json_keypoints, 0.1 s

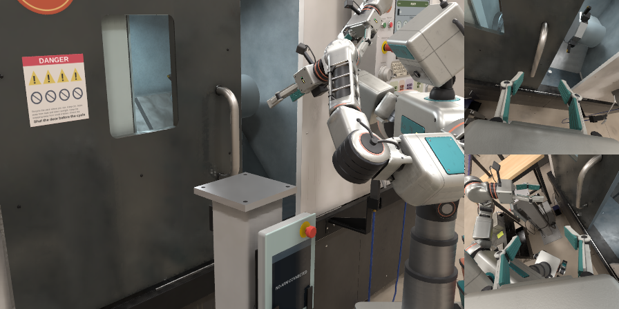R 299 -186 778, 50 52 -69, 57 -80 -20, 107. L 515 -14 663, 53 -67 -52, -75 -66 9, 87. Camera 630 1482 885, 3 -97 -25, -100 -3 -2
{"right": {"points": [239.0, -248.2, 860.5, 263.1, -134.9, 790.0, 334.9, -236.2, 765.3]}, "left": {"points": [451.3, 67.1, 724.7, 474.6, -48.8, 667.6, 554.6, 21.3, 657.9]}}

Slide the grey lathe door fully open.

{"right": {"points": [244.9, -224.5, 860.4, 283.3, -117.2, 786.8, 338.5, -228.4, 762.4]}, "left": {"points": [491.8, 21.1, 695.5, 521.4, -93.7, 639.0, 600.0, -21.5, 634.5]}}
